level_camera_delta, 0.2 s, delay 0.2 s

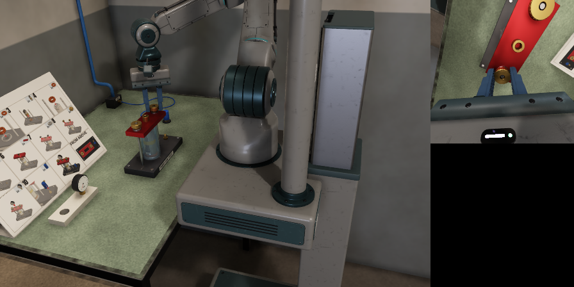R -209 508 1104, -1 100 0, -98 -1 -22, 27. Base. Camera 671, -2 50 86, 100 5 0

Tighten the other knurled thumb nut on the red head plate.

R501500501499607500494 B500500500
